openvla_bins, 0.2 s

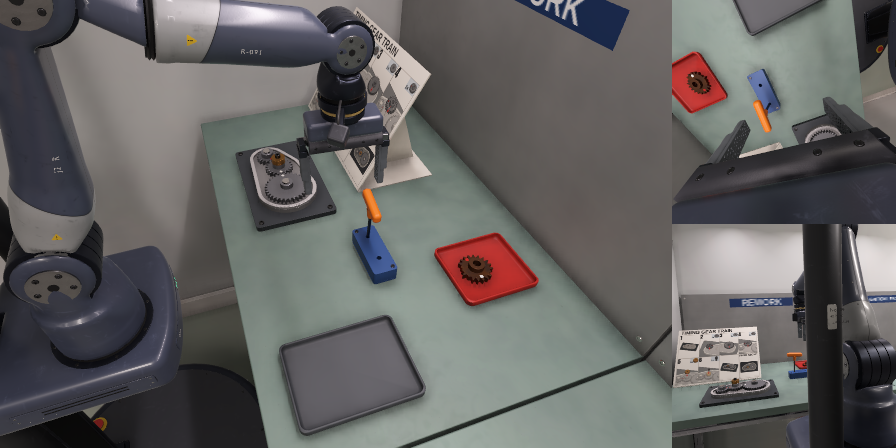R 13 -72 720, 2 72 69, -98 17 -14, 108. Base. Camera 664, -2 -72 -69

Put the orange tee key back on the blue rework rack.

122 129 120 128 128 128 250 128 128 128
